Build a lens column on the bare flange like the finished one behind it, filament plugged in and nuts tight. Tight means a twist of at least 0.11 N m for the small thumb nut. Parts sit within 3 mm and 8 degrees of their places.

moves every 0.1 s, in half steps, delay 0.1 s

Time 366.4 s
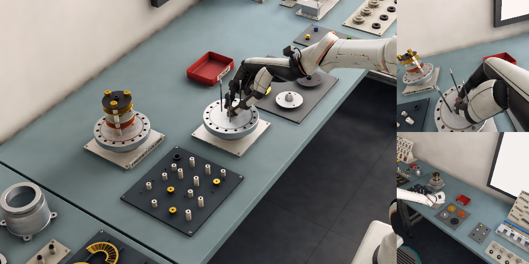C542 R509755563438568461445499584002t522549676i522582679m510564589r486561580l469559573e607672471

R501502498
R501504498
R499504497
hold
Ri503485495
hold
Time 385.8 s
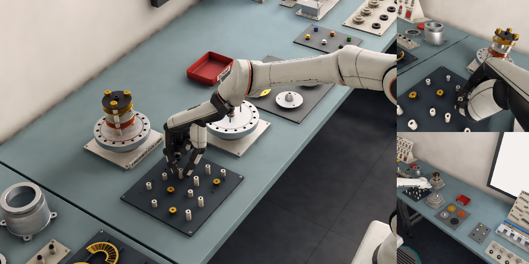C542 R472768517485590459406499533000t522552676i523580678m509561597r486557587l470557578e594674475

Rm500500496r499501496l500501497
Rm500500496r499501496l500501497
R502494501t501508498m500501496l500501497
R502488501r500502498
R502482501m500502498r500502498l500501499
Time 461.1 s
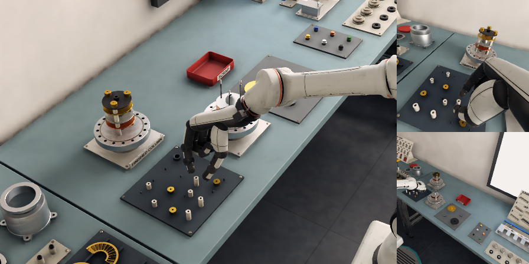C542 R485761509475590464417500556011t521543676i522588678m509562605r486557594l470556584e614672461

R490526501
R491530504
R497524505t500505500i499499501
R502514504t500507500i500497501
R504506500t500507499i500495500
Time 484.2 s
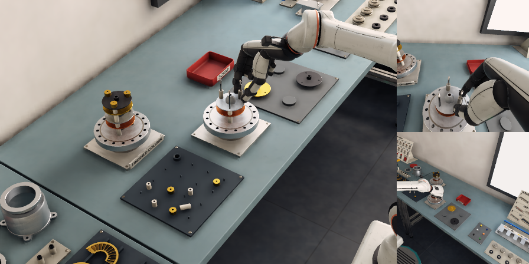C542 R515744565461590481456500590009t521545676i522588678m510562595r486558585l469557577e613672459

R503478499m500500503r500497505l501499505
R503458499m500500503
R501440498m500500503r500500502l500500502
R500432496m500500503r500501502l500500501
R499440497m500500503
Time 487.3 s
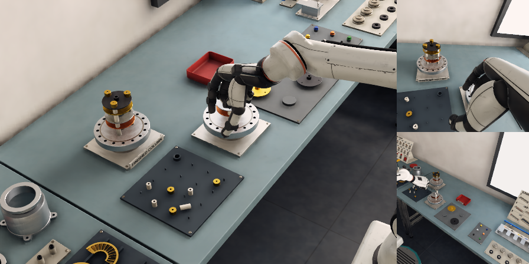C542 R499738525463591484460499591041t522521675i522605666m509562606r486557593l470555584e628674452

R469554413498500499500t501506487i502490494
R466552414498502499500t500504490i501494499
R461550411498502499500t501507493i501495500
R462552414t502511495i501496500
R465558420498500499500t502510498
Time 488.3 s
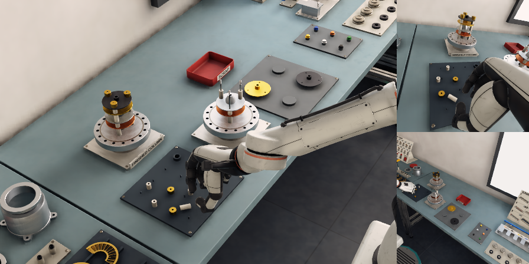C542 R484767490464592486461499592012t524542655i525590656m509562605r486557593l470555584e619672462

Rt500502500i499500500m499500500r500501501l501500500
Ri500501500
Rm500500501l500500501
hold
R502498501
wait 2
R497500501
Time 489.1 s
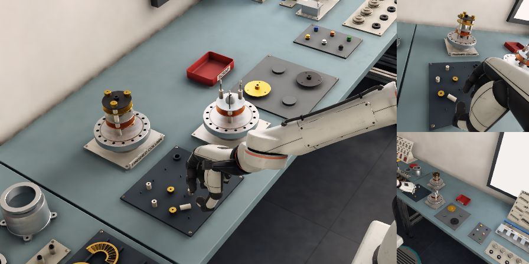C542 R485766490464592485461500592011t524544655i525590656m509562605r486557594l470555585e620672462

R483506502500502500500
R468514500
R471522498500502500500
R485524498500502500500
R496526500
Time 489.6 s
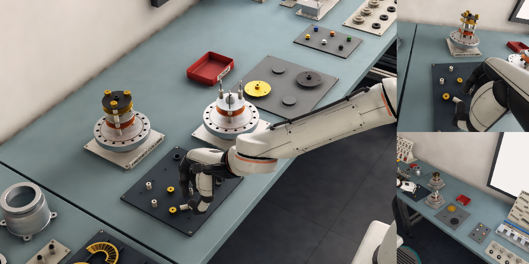C542 R479769490464592486462500593011t524544655i525590656m509562605r486557594l470555585e613672463

R499522502t500503500i500497500
R499512502t500505500i500495500
hold
R502502501t500503500i500496501
Rt500502500i501496500
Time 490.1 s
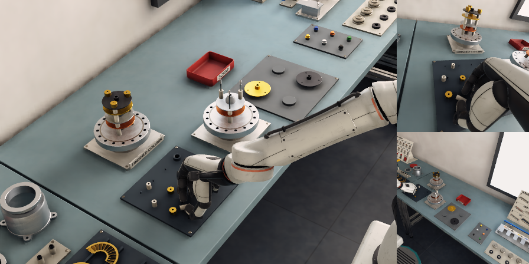C542 R478774490464592486463500593004t525548655i525586656m509562605r486557594l470555585e609672463

Rt500502500i501495500
R503500499t500503500i500495500
R503500499t500504500i500495500
Rt500504500i500495500
Rt500500499i500499499
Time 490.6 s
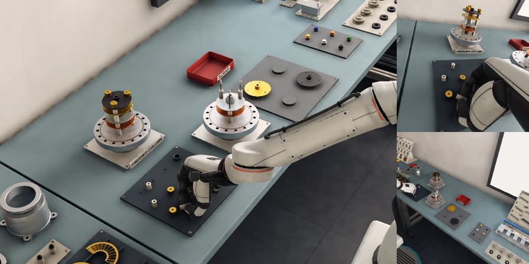C542 R478774490464592486463500593000t525552655i526580657m509562605r486557594l470555585e609672463

Rt500502498i500497498m500500499r499500498l500500498
Rt500503498m500500495r499500496l501500496
R502504501i500496499r500500496
Rt501504498i501496498m500500495r500500496l501501496
Ri501496498m500500496r500500496l501501496
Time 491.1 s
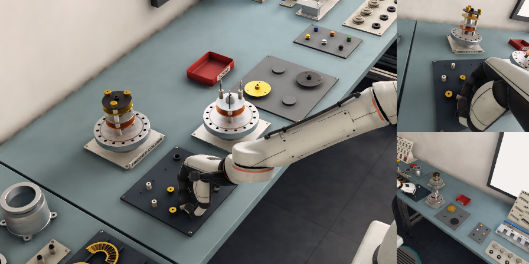C542 R478774490464592486463499593000t524552654i526579656m509562601r486557591l470555582e609672463

Rm500500496r500500496
Rm500500496r500501496l500501497
Rm500500496r500501496l500501497
R500496500m500500496r500501496l500501497
R500490500m500500496r500501496l500501497
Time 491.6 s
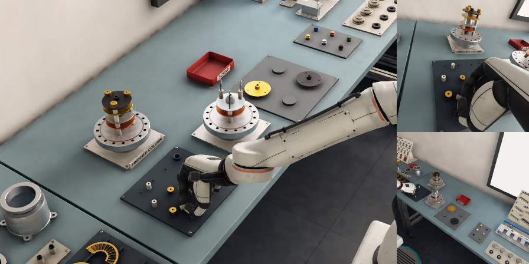C542 R478774490464592486463499593000t525552654i526578656m509562594r486558584l470557576e609672463

R500484500i500497499m500501497l500501498
R502480501t500502499i500498499m500501500r499502499l500501500
R502478501m500501503r499501502l501500502
R500476500m500500504r500500503l501499503
R501472498501500498500m500500504r500500503l501499503
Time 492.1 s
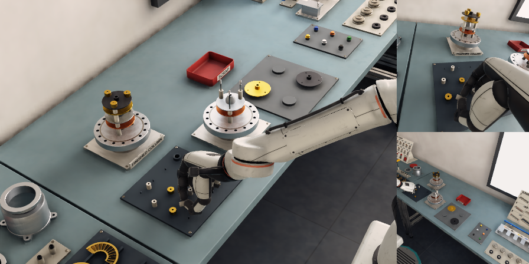C542 R478771490464592486463500593000t525552654i526579657m509563591r486559581l469559574e611672463

R499470497502498497500
R497474498506492485500
R493480501509488475500m500500501r500499501l500499501
R493484501512486470500
R494484499513484468500
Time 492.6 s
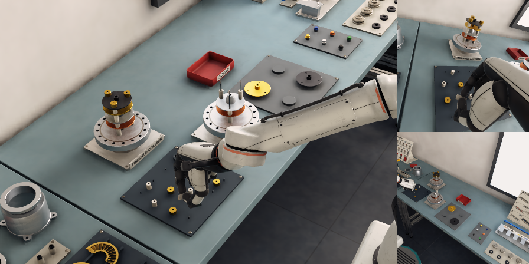C542 R478763490474596489459500591000t525552654i526579656m510563595r486559585l469557577e609672463

R495484497513484468500
R494486499515486469500
R496488500517486470500
R496488500519484471500
R497488501518486473500
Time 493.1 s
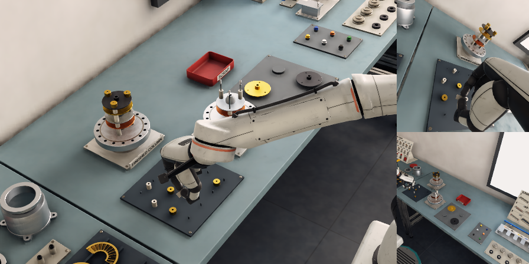C542 R477759490504600501446501584000t525552654i526579656m510563596r486558585l469557578e597673462

R500490500518486473500t500503499i501497499m500500499r500501499l501501499
R500492500520486472500
R500492500520486472500i500497499
R502492501519486474500m500500499r499501498l500500499
R503494502521484475500t500504498i500496498m500500498l500501498
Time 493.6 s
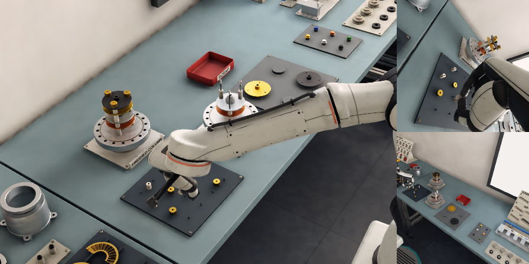C542 R477756490527594522436501577000t525552655i526578657m510563595r486559585l470558577e586676460

R503500502524484474500i501496498m500501497r500501497l500501497
R503510502524486474500m500501496r500501497
R503516499524486477500r500501497l500501498
R502518497524486477500
R499518493524486477500
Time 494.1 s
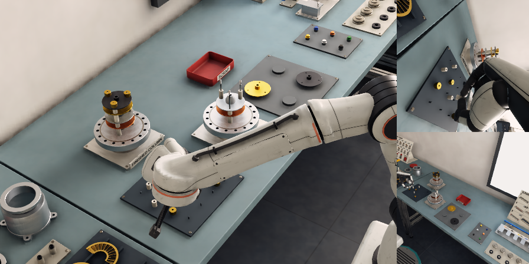C542 R477756491542578545426501567000t525552655i526578657m510564590r486560581l469559573e577679457

R498518495525486480500
R501518494522486482500
R500518496517490487500
R501526498509496492500i500497498
R502536501t500502499i500498499m499500502r500500502l501499502
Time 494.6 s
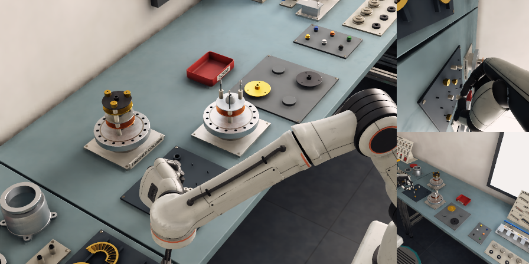C542 R476761490548559566418502558000t525552655i526578657m510564590r486561580l469560573e570682452

R502524501m499499504r500499503l501498503
Rm500499504r500499504l501498503
Rm500499503r500499503l501499502
Rm500500502l501500502
R503500502m500500502
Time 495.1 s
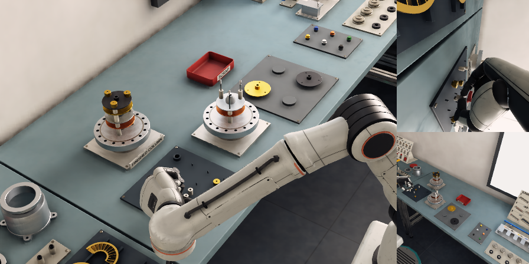C542 R476766490549557566418502558000t525552655i526578657m509562594r486559585l469557576e567684452

R503504502503500499500r500500501
R505510503506500497500
R504512500507500495500
R503512499507500495500
R503508499
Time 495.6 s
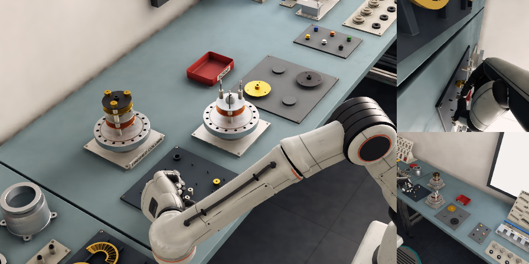C542 R477767490550553568418502558000t525552655i526578657m509562596r486559586l470558577e565685451

R503508502
R502504501
R499500497
Rt500501500i500499500
Rt500499500i500501500
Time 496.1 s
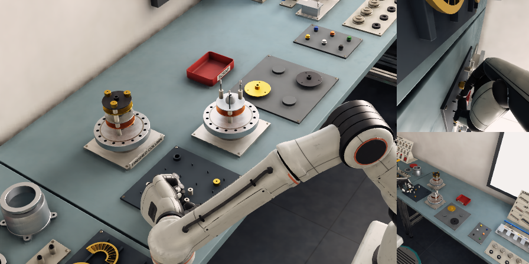C542 R476769490550551569418502558000t524552654i526578657m509562596r486559586l470558577e564686450

Rt500498500i500502500
Rt501497500i500502500
R503496499t500493500i499508500m500500503r500500503l500499502
Rt500493500i499509500m500498505r500498504
Rm500500507r500498505l500500504
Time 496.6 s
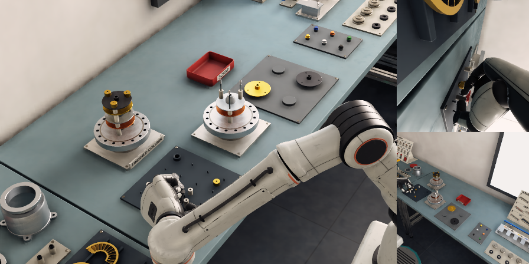C542 R476769490550551569418502558005t525547655i525585657m509562598r486559587l469557579e564686450

Rm500499504r500498504l500500502
Rm500500503r500500503l500500502
Rm500501502r500500502l500500502
R502496501
R501482498t500501500l501499502
R499468497
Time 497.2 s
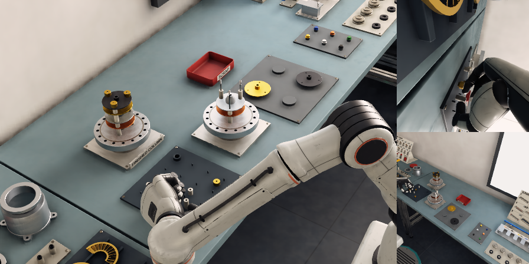C542 R476769489550551569418502558011t525543655i525589657m509562605r486557593l469557583e564686450

R501470498493502505500
R503480502485504510500
R504482505478506518500
R506482506474508522500
R505480507470508524500
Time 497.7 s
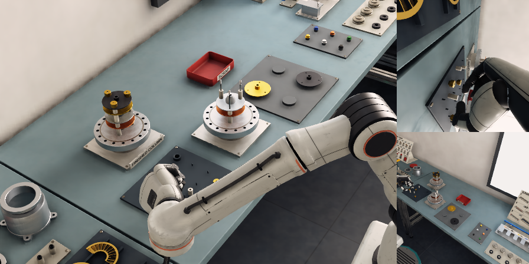C542 R476763489548561563420502560010t525544655i525589657m509562605r486557593l470556584e569683452

R503482506470508524500
R504484505472510525500
R506484506472510525500
R508484507474508526500
R508484507474508526500
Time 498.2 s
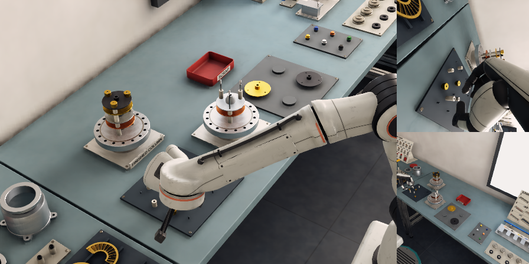C542 R477761490536585539425502566010t525544655i525589657m509562605r486557593l470556584e581677458

R509484505473508528500
R509486505473508528500
R512486507474510529500
R512488507475510527500
R512490507475508527500
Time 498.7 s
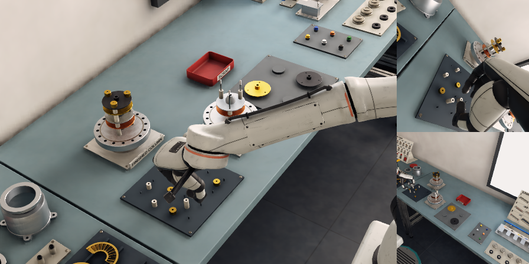C542 R478758490515598514430501571010t525544655i525589657m509562605r486557593l470556584e596673462

R512490507477508528500
R512490507476510530500
R510490506476510530500
R510492506479508529500
R511494504479508529500
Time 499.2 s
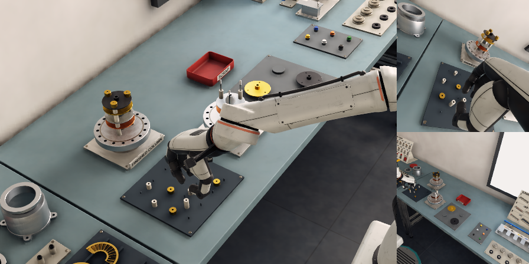C542 R479757491489599490436500577010t525544655i525589657m509562605r486557593l470556584e612672463

R511498504479510529500
R510500503480508528500
R506502501487506518500
R503500502
hold
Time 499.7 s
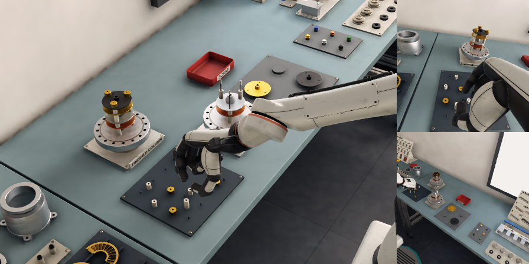C542 R481756491466591475441500581010t525544655i525589657m509562605r486557593l470556584e623673460

hold
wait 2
Rt500499501i499502502
Rt500491510i497514513
Rt499472521i496536521
Rt500454520i496548515
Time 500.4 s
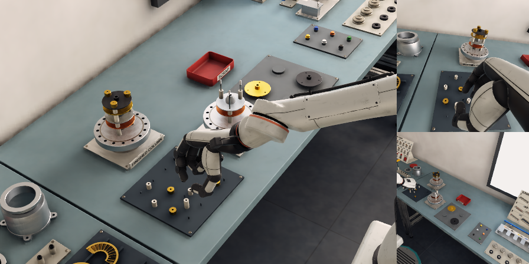C542 R481756491465590475442500582016t525541658i523595663m509562605r486557593l470556584e623673460

Rt498454508i500538503
Rt498471499
Rt498488497i502507498
hold
Ri500501500
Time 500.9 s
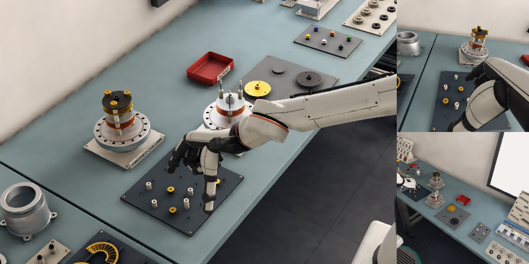C542 R481756491465590475442500581098t522486676i521647676m509562605r486557593l470556584e623673460

R500496500t499508501i499489502
R499488497500506500500t500514501i500483502
R498492495500510500500t500516501i500485501
R500522496500510500500t500513500i500489500
R503544499500510500500t500513500i500488500
